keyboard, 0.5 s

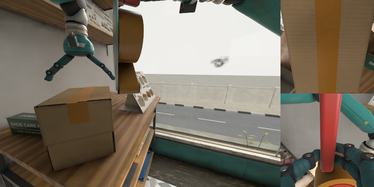R -10 -147 211, -96 16 -21, -26 -39 88, 15, tips 0 -17 145, 12 16 146, -12 15 146. L -204 43 351, 0 100 0, -96 0 -29, 126, tips 0 102 126, 12 -103 128, -12 -102 128. Base. Head -12 14. Camera 284, 0 24 97, 100 0 0

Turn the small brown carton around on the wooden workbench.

R> x15 L> a3 f24 w2 q1
